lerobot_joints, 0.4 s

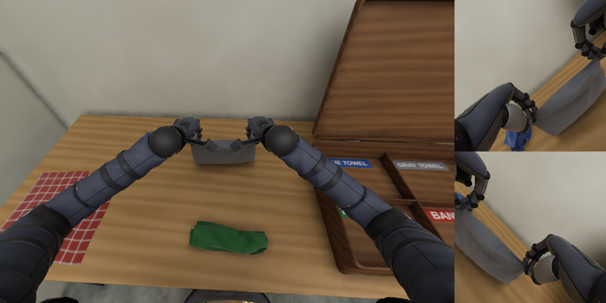R joints 38 28 -48 114 10 -77 44, 579 -88 202, 31 2 -95, 93 19 30, 0, tips 15 40 123, 24 54 125, 6 52 124, -10 43 56, -22 42 51. L joints 41 34 -51 115 12 -75 49, 576 109 201, 31 -2 -95, -94 16 -31, 0, tips 16 -40 123, 24 -52 125, 6 -51 124, -11 -43 56, -22 -42 51. Torso joints 764. Base. Head 0 50. Camera 127 0 671, 64 0 -77, 0 -100 0
{"right_j1.pos": 38.5, "right_j2.pos": 27.8, "right_j3.pos": -47.6, "right_j4.pos": 113.7, "right_j5.pos": 10.3, "right_j6.pos": -76.9, "right_j7.pos": 43.6, "right_grip.pos": 0, "right_thumb_x.pos": 15.4, "right_thumb_y.pos": 39.6, "right_thumb_z.pos": 123.0, "right_index_x.pos": 23.5, "right_index_y.pos": 53.6, "right_index_z.pos": 124.6, "right_middle_x.pos": 5.7, "right_middle_y.pos": 51.9, "right_middle_z.pos": 123.8, "right_ring_x.pos": -9.8, "right_ring_y.pos": 42.9, "right_ring_z.pos": 56.2, "right_little_x.pos": -22.0, "right_little_y.pos": 41.6, "right_little_z.pos": 50.8, "left_j1.pos": 40.8, "left_j2.pos": 33.5, "left_j3.pos": -51.0, "left_j4.pos": 115.4, "left_j5.pos": 12.4, "left_j6.pos": -75.4, "left_j7.pos": 49.0, "left_grip.pos": 0, "left_thumb_x.pos": 15.9, "left_thumb_y.pos": -40.1, "left_thumb_z.pos": 123.2, "left_index_x.pos": 23.7, "left_index_y.pos": -51.8, "left_index_z.pos": 124.8, "left_middle_x.pos": 5.6, "left_middle_y.pos": -50.9, "left_middle_z.pos": 124.1, "left_ring_x.pos": -10.6, "left_ring_y.pos": -43.0, "left_ring_z.pos": 56.2, "left_little_x.pos": -22.0, "left_little_y.pos": -41.9, "left_little_z.pos": 51.4, "t1.pos": 764.0, "forward.pos": 0.0, "left.pos": 0.0, "turn_left.pos": 0.0, "pan.pos": 0.0, "tilt.pos": 50.0}

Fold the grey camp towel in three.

{"right_j1.pos": 45.0, "right_j2.pos": 26.4, "right_j3.pos": -46.4, "right_j4.pos": 110.0, "right_j5.pos": 9.5, "right_j6.pos": -75.2, "right_j7.pos": 42.6, "right_grip.pos": 0, "right_thumb_x.pos": 16.6, "right_thumb_y.pos": 49.6, "right_thumb_z.pos": 119.4, "right_index_x.pos": 22.4, "right_index_y.pos": 48.6, "right_index_z.pos": 122.7, "right_middle_x.pos": 5.5, "right_middle_y.pos": 47.7, "right_middle_z.pos": 121.6, "right_ring_x.pos": -9.9, "right_ring_y.pos": 42.8, "right_ring_z.pos": 56.6, "right_little_x.pos": -21.7, "right_little_y.pos": 41.6, "right_little_z.pos": 50.7, "left_j1.pos": 47.3, "left_j2.pos": 31.0, "left_j3.pos": -49.2, "left_j4.pos": 110.2, "left_j5.pos": 13.3, "left_j6.pos": -71.9, "left_j7.pos": 44.9, "left_grip.pos": 0, "left_thumb_x.pos": 16.7, "left_thumb_y.pos": -49.9, "left_thumb_z.pos": 119.4, "left_index_x.pos": 22.4, "left_index_y.pos": -46.6, "left_index_z.pos": 122.8, "left_middle_x.pos": 5.3, "left_middle_y.pos": -47.3, "left_middle_z.pos": 122.4, "left_ring_x.pos": -10.8, "left_ring_y.pos": -43.2, "left_ring_z.pos": 55.9, "left_little_x.pos": -21.5, "left_little_y.pos": -41.6, "left_little_z.pos": 51.8, "t1.pos": 763.2, "forward.pos": -0.1, "left.pos": 0.0, "turn_left.pos": 0.0, "pan.pos": 0.0, "tilt.pos": 50.1}
